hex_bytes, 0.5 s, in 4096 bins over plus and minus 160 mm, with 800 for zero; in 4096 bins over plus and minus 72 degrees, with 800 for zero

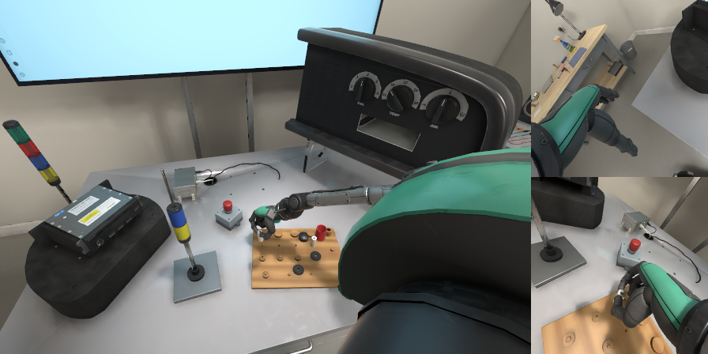R -20 646 507, -23 95 -21, -67 1 74, 3, tips 18 33 106, 19 58 109, 6 44 65, -10 41 59, -21 41 53. L -507 470 58, 1 100 -1, 97 -1 -23, 96, tips 15 12 123, 21 -106 124, 4 -106 125, -13 -107 122, -28 -104 102. Base. Head -42 38. Camera 1487, 0 62 79, 100 0 0

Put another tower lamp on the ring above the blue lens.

CB88C33647D17FF89DFE680080080080080080080080D7F27F480A7F7800800800800800800800800800000800800800800800800800800800800800800800800800800800800800800
